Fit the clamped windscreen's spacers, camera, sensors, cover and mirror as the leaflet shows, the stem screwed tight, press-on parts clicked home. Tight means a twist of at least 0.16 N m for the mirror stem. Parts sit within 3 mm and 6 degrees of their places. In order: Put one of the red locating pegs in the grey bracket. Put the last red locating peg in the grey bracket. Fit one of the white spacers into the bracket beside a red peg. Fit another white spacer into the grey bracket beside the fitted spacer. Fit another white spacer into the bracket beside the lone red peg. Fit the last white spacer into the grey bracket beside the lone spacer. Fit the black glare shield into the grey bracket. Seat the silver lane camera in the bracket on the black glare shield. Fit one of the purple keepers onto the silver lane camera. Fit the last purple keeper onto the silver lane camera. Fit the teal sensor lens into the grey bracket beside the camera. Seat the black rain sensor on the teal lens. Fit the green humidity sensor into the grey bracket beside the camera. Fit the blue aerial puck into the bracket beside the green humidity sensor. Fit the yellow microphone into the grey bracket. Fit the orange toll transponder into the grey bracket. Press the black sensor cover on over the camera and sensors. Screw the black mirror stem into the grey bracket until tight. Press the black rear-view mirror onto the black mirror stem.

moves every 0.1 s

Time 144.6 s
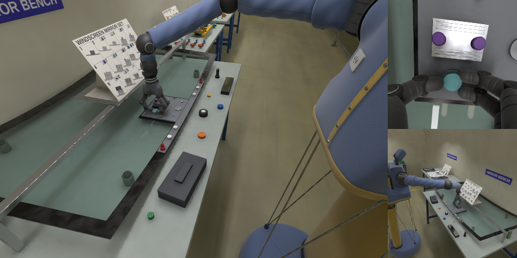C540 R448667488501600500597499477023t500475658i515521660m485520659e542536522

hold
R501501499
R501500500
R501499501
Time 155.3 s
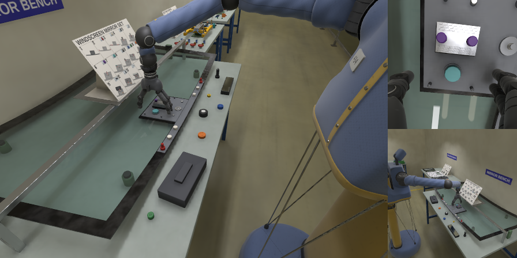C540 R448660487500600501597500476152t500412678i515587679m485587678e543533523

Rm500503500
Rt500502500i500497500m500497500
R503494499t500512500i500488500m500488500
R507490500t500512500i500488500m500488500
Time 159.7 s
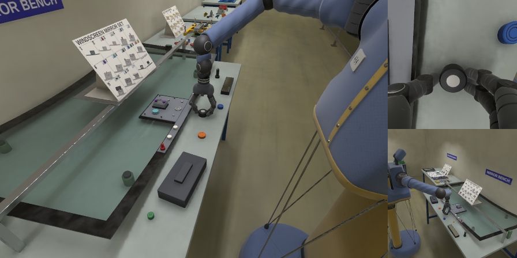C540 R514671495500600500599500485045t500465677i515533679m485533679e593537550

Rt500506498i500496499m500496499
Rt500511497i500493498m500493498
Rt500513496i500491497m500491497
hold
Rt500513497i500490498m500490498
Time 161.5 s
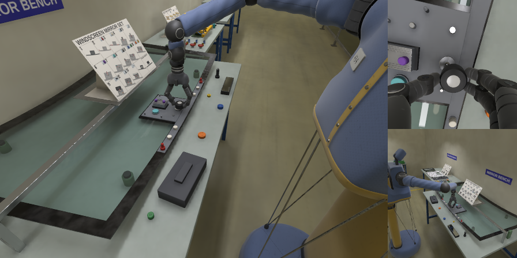C540 R479655492501600499599499485042t500467676i515532678m485532678e568531540

R448490492
R449492493
R451496494
R457501494
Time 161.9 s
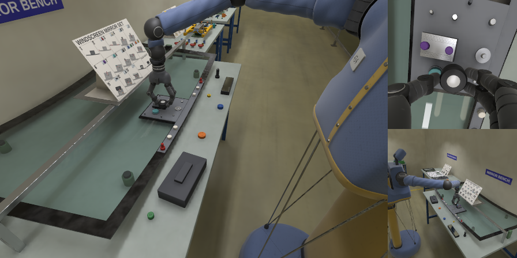C540 R457652489501600499599498485042t500467676i515532678m485532678e551531529

R471507495
R485510497
R496507499
Re494494495
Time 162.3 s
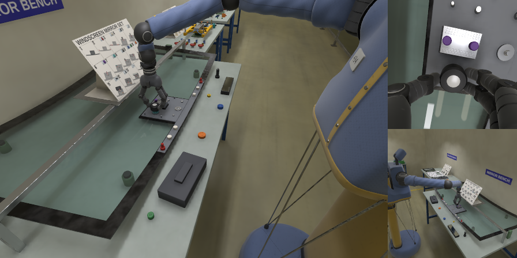C540 R448656488501600499599499485042t500467676i515532678m485532678e544533524

Re495492496
hold
Re495495496
R500498499
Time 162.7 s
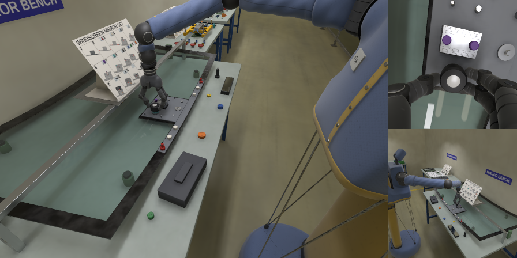C540 R448656488501600499599499485042t500467676i515532678m485532678e544532524

hold
Re495496496
R501499499501501500500
R501500499
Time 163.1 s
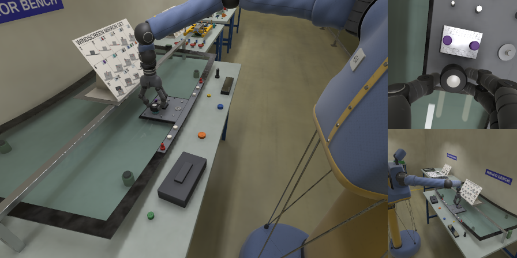C540 R448657488500600500599500484042t500467676i515532678m485532678e543531523

R501503499501500500500
R501504499
R501504499
R501504499
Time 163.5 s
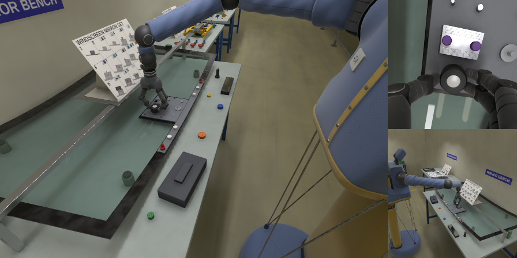C540 R448659488501600500599500484042t500467676i515532678m485532678e543533523

R501504499
R501504499
R501504499
R501504499
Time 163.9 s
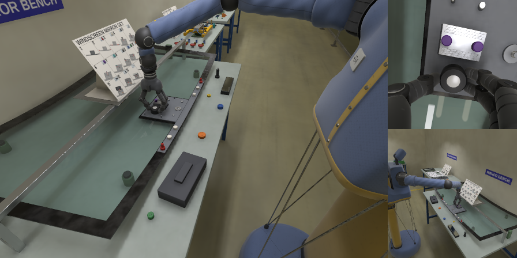C540 R448661488501600500599500484042t500467676i515532678m485532678e542534523

R501504499
R501507498
R501508498e497505497
R500497499e499502499
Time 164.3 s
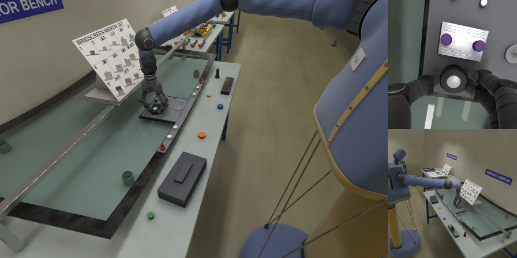C540 R448662488501600500599499484042t500468676i515532678m485532678e542535522

R501494500
hold
hold
hold
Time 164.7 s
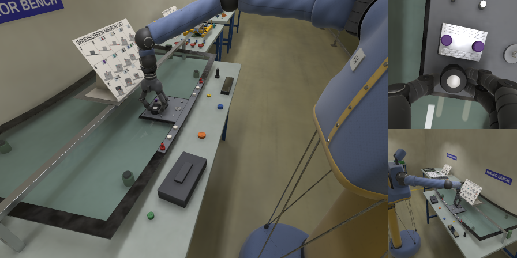C540 R448662488501600500599500484042t500468676i515533678m485532678e542534523

hold
hold
R501501499
R502503498
R503504498
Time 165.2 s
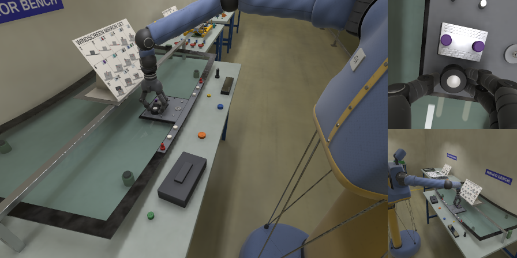C540 R448662488500600500599500484042t500467676i515532678m485532678e542535523

R503505498
R503506498
R503508498
hold
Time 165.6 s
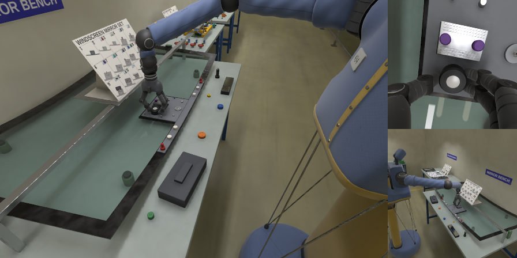C540 R448663488500600501599500484042t500467676i515531678m485531678e542535523

R501498499
hold
hold
R502497499
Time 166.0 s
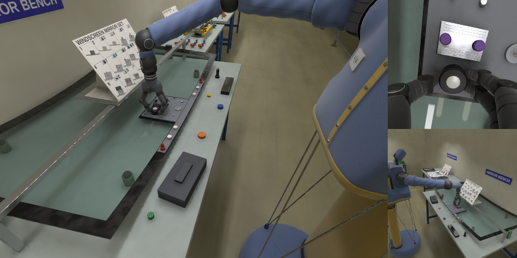C540 R448663488500600500599500484042t500467676i515532678m485531678e542535523

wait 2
R502498499t500509498i500494498m500494498
Rt500503500i500498500m500498500
Rt500499500i500501500m500501500
R502498499t500498500i500503500m500503500
Rt500497500i500504500m500504500
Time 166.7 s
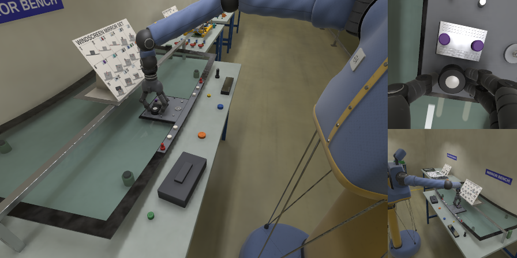C540 R448663488500600500599500484047t500463677i515533678m485533678e543535523

Rt500497500i500505500m500505500
Rt500497499i500504500m500504500
Rm500503500
Rt500499500
hold
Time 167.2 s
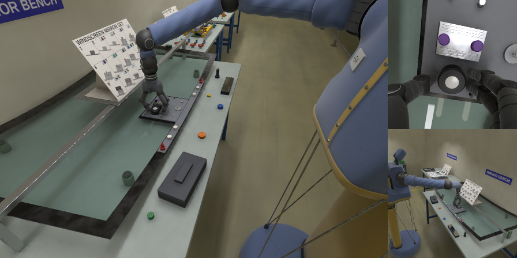C540 R449663488501600500599500484055t500460676i515538678m485538678e543535523

R501495498
R501486498
R501474499
R501463499
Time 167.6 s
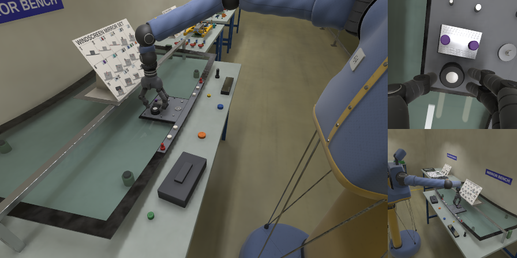C540 R449656488500600501599500484055t500460677i515538678m485538678e544533524

R501458498e499466498
R501464498e498468497
R500472499
R501486499
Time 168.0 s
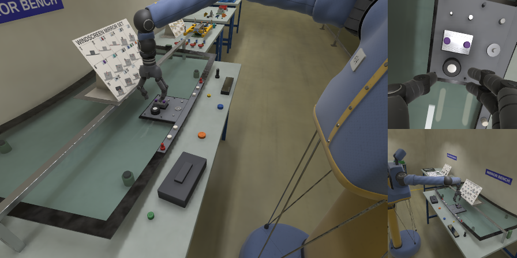C540 R448643488500600501599500484055t500460677i515538678m485538678e545521524

hold
hold
hold
R502493490501502500500t500505500i500495500m500495500e495491495
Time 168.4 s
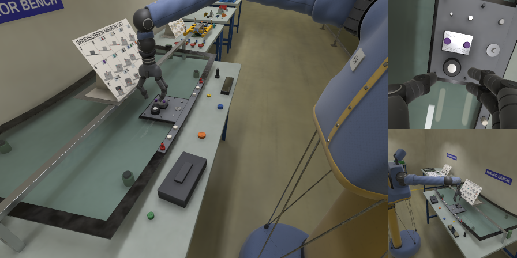C540 R449643488500600500599500484055t500460677i515538678m485538678e545521524

R503488480501505500500t500512500i500488500m500488500e491485491
R504489465501508500500t500505499i500496499m500496499e489488489
R505496454500511500500t500502500i500498500m500498500
R506501448500513500500t500502500i500498500m500498500
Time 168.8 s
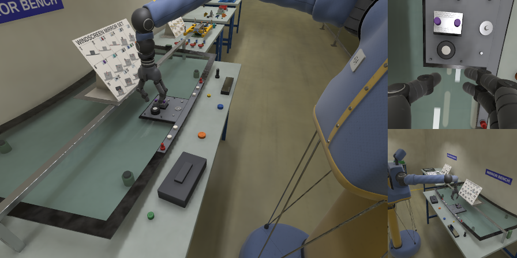C540 R450640472500600501596500471041t500467676i515531678m485531678e541516520

R506502446500514500500t500511498i500492499m500492499e480501482
R507504445500514499500t500503500i500497500m500497500e477493477
R506504444499514500500t500503499i500497499m500497499e478498478
R506505444499514500500t500509497i500493498m500492498e479508479
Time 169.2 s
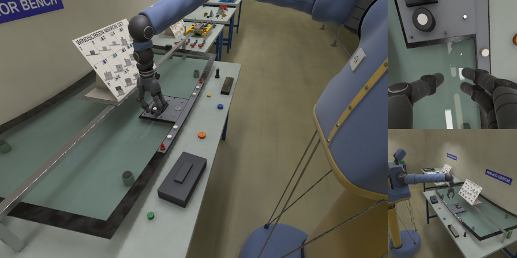C540 R452642450500600501588500452030t500474676i515526677m485526677e532515512

R506505445500514500500t500502500i500499500m500498500
R507506445500514499500t500505499i500496499m500496499
R507505445500514500500t500494503i500503502m500504502e477510473
R506505444499514500500e476496468
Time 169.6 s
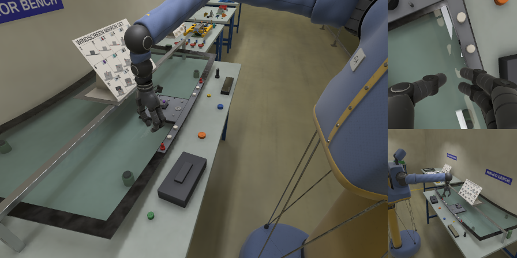C540 R454645427501600501576501435025t500476676i515524677m485524677e523519502

R507505444499514500500i500503501e476496466
R506504444500514500500t500498500e477504467
R507505445500514500500i500501500m500501500
R506506445500514500500
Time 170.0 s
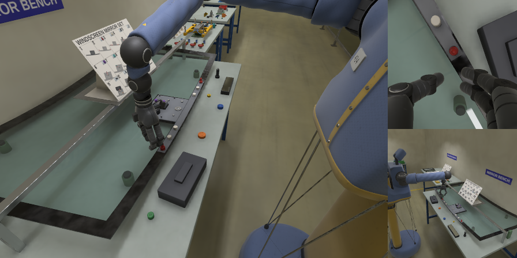C540 R457648404501600501561500420030t500473677i515526678m485526678e513519488

R506506444499514500500
R506505445500514500500e480505462
R507505444500514500500e480495457
R506504444500514500500e481499455
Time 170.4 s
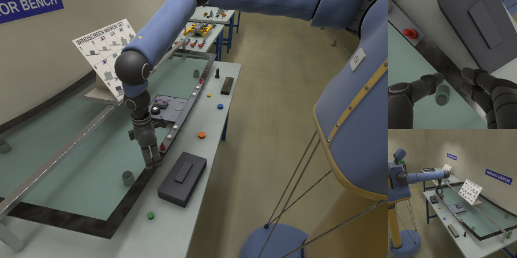C540 R459651380501600501543500410031t500473677i515526678m485526678e504521471

R507506444500514500500e484510460
R507506446500514500500e485516461
R507506446500514500500e487518460
R506507445499514501500e488513458
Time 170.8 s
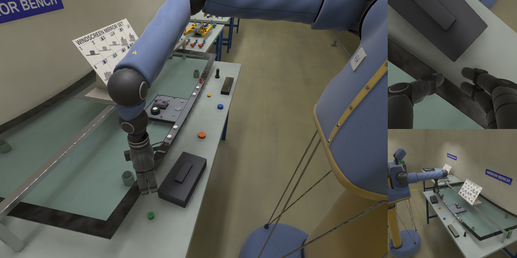C540 R461654358501600501523500403031t500473677i515526678m485526678e498525453

R507515447500513501500e489507452
R504518458500512501500e491505460
R504528472500510500500e494519472
R501525488
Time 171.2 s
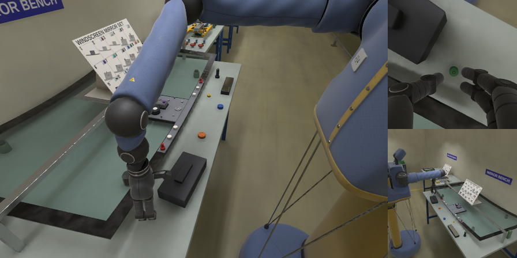C540 R463663342501600501507501400031t500473677i515526678m485526678e494530436

R501523497
R501511501
hold
hold
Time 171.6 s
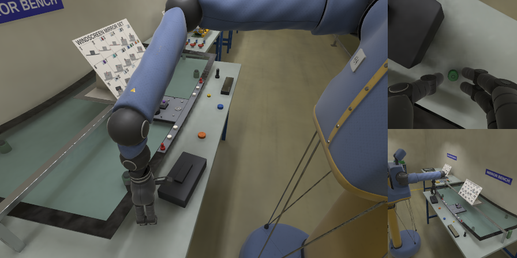C540 R463668343501600500507500400031t500473677i515526678m485526678e494534435

hold
hold
R499501500500501501500
R498503500
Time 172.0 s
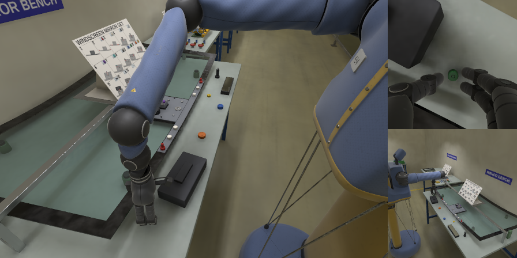C540 R463668343500600500507500400031t500473677i515526678m485526678e494535435

R499505500500501501500
R500505500
R501505500
R501504499
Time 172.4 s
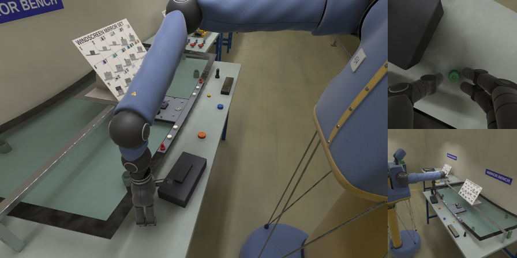C540 R462671343500600500506500400031t500473677i515526678m485526678e494536435

R501505499
R501504499
R501502499
hold
hold
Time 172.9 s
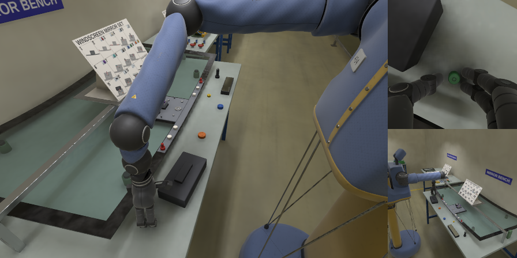C540 R462672343500600500506500400031t500473677i515526678m485526678e494538435

Rt500504500i500496500m500495500
Rt500505500i500495500m500494500
Rt500505500i500495500m500494500
Rt500505500i500495500m500494500
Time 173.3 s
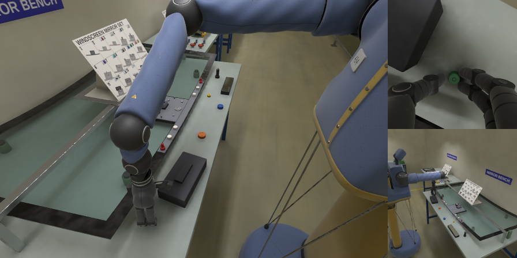C540 R462672343500600500506500400020t500478677i515521678m485520678e494538435

Rt500505500i500495500m500494500
Rt500505500i500495500m500494500
Rt500505500i500495500m500494500
Rt500501499i500499499m500498499
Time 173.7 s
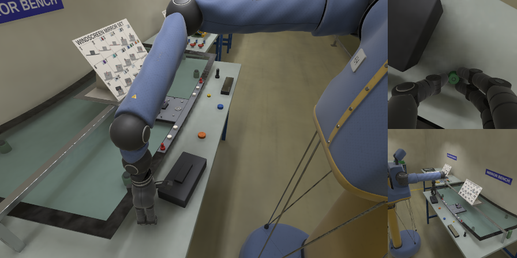C540 R462672343500600500506500400013t500481677i515517679m485516679e494538435

Rt500504498i500497499m500496498
Rt500508497i500495498m500493497
Rt500510496i500493498m500492497
hold
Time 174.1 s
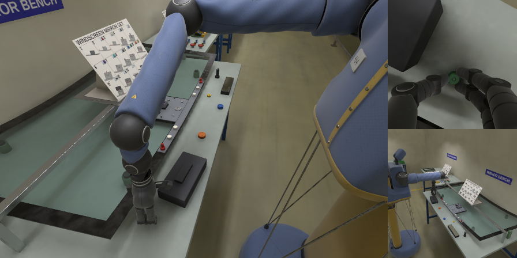C540 R462672343500600500506500400011t500482676i515516678m485515678e494538435

Rt500510497m500492497
Rt500509497
hold
R501498499
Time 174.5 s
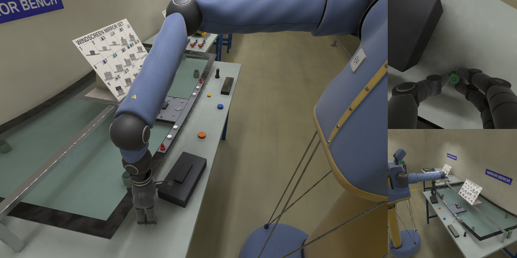C540 R462672343500600500506500400011t500483676i515516678m485515678e494538435

R501489500500499501500
R501478501500498501500
R500468508500497500500
R500464516500495500500e503473518
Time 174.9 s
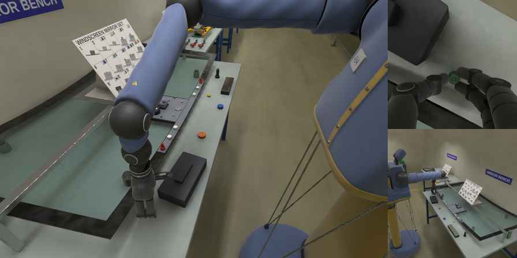C540 R462663345499600500509500400011t500483676i515516678m485515678e494533438

R498467529500494500500e506472529
R498473539500493499500e508476536
R498481547500493499500e511482541
R496484550500493500500
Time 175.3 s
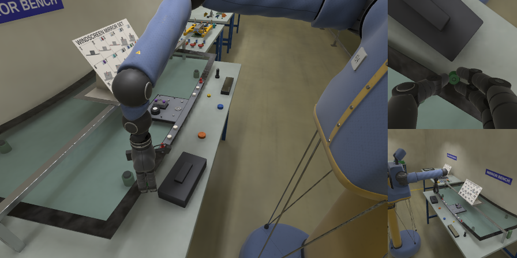C540 R461653363499600499520500402011t500483676i515516678m485515678e498521453

R498494552500493499500
R496494552500492499500
R497496552501492500500e516491539
R497497552501493500500e516490535
